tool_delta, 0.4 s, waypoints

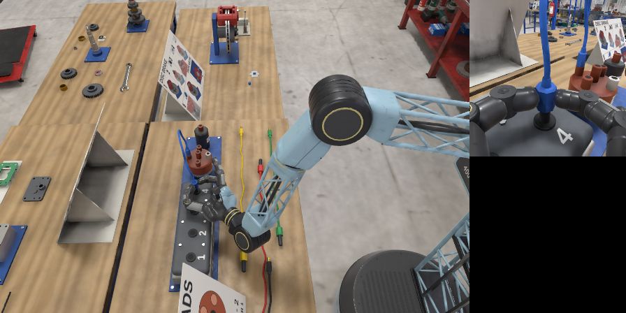R -164 938 673, -67 9 74, 74 -1 67, 14, tips 0 -22 158, 30 97 175, 0 16 160, -30 98 175. Camera 1928, -3 77 64, 100 3 0

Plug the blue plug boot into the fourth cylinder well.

R494500500500500500486t500515492i500498501m500476485r500498501
